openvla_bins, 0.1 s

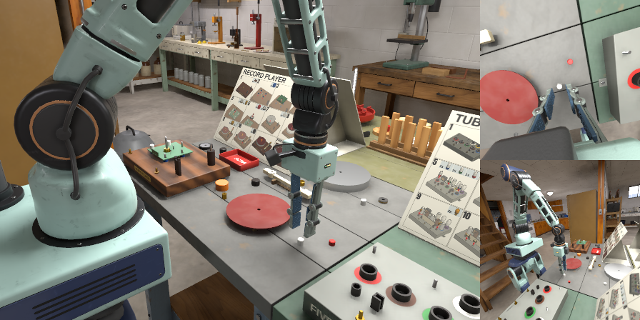R 135 135 761, -1 92 40, 61 32 -72, 31. Base. Camera 487, 0 -92 -40

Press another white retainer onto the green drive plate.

128 131 130 128 128 128 57 128 128 128
